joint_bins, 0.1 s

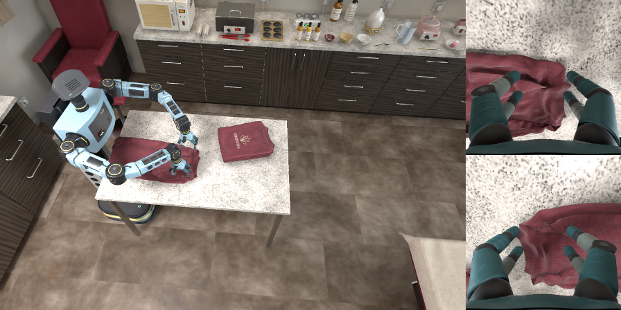R joints 82 20 -90 67 -98 83 47, 579 -101 86, 6 0 -100, -100 0 -6, 69, tips 18 -43 131, 19 42 131, -19 42 131, -19 -43 131. L joints 77 22 -81 70 -105 87 47, 572 110 85, 6 0 -100, 100 0 6, 69, tips 19 43 131, 19 -43 131, -19 -43 131, -19 42 131. Torso joints 683. Base. Camera 1016 -896 1540, -9 55 -83, 99 17 1

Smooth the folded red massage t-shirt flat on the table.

130 136 130 144 130 133 135 159 128 128 128 128 128 128 128 128 128 128 128 128 129 135 130 143 131 134 136 159 128 128 128 128 128 128 128 128 128 128 128 128 128 128 128 128
